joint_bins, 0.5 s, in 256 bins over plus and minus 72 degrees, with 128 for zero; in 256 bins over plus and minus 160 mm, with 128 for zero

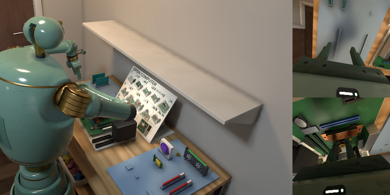R joints 69 11 -93 114 85 -135 -14, 395 -8 62, 45 -12 -89, 28 96 1, 26. L joints 57 61 -47 112 105 -112 65, 487 326 147, 20 -4 -98, -23 -97 0, 60. Torso joints 299. Base. Camera -404 -942 964, 68 51 -53, 66 -75 11

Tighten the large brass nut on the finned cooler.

128 125 129 124 127 130 125 55 128 128 128 128 128 128 128 138 128 128 128 128
